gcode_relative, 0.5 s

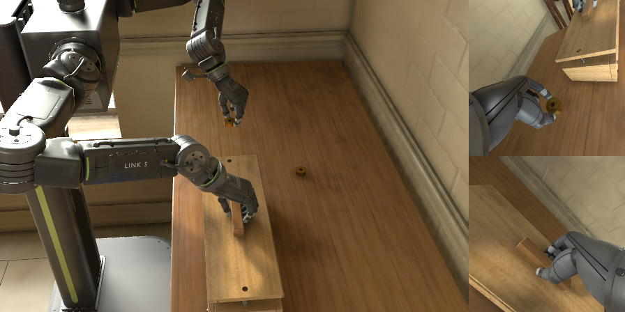R 408 -411 143, 0 2 -100, 100 9 0, 17, tips 13 24 104, 16 53 105, 4 53 105, -11 52 103, -23 51 92. L 424 -74 147, -1 0 -100, -77 64 0, 8, tips 10 -25 104, 20 -54 106, 6 -38 53, -8 -36 47, -18 -35 43. Base. Camera 349 -1167 893, 6 78 -62, 100 -7 0

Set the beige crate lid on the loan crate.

T1 G91 G1 X1.1 Y-0.1 Z-6.3 A0.0 B0.0 C0.0 S1.4
T2 G91 G1 X0.0 Y0.0 Z0.0 A0.0 B0.0 C0.0 S0.0
T2 M100 (thumb) 1.4 1.6 0.6
T2 M100 (index) -0.3 -1.8 0.9
